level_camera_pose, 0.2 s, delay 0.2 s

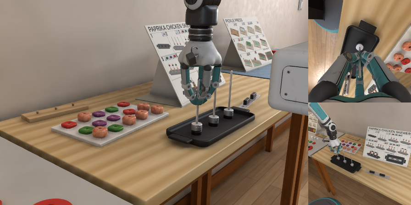R 113 232 809, 0 100 0, -30 0 96, 0, tips 0 -7 146, 7 -1 146, 4 7 147, -5 7 145, -8 -2 145. Base. Camera 334, 0 29 96, 100 0 0
R528558452500600500470500596000t500500500i500500500m500500500r500500500l500500500 B500500500

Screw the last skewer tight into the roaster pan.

R529558453499600500551500586027t501524482i471511474m479473472r516473475l530508476
